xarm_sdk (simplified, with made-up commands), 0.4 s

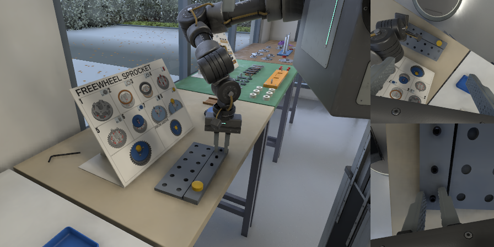R 315 -122 909, 0 -1 -100, 100 3 0, 20. L 316 17 1345, 0 0 -100, 0 100 0, 110. Base. Camera 296 588 1358, 17 -87 -45, -98 -19 0
right.set_servo_cartesian([314.8, -122.4, 908.7, -180.0, 0.3, 91.5])
right.set_gripper_position(155)
left.set_servo_cartesian([316.3, 16.9, 1345.1, -180.0, 0.0, -180.0])
left.set_gripper_position(850)
base.move(0.0, 0.0, 0.0)

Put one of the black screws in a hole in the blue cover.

right.set_servo_cartesian([314.0, -122.4, 909.1, -180.0, 0.3, 91.5])
right.set_gripper_position(0)
left.set_servo_cartesian([316.4, 16.5, 1345.1, -180.0, 0.0, -180.0])
base.move(-0.2, 0.0, 0.0)
